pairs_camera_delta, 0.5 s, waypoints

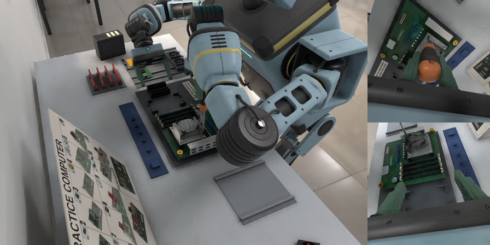R -95 -150 1076, 34 92 -19, -92 28 -29, 90. L 58 -87 876, 1 75 66, -70 48 -53, 31. Base. Camera 732, -2 -75 -66

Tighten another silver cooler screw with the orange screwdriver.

R: position x=+0 y=+0 z=+0 | L: position x=+0 y=-1 z=-1 rotation rx=+0.0 ry=+0.1 rz=+0.0 grip=-31 | base forward=+0 left=+0 turn_left=+0.0
